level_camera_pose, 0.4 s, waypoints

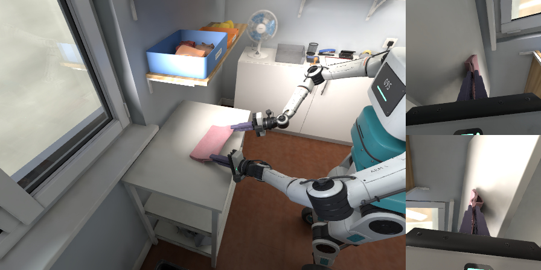R 152 716 863, -92 33 21, 32 95 -7, 8. L 32 722 649, -73 33 60, -25 -94 21, 7. Base. Camera 1545, -2 66 75, 100 2 0
R538679466408533521532595493008 L508681412427533560475406521007 B500500500

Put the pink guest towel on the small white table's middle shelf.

R539679465408533522532595493006 L508681412428533560474406521005
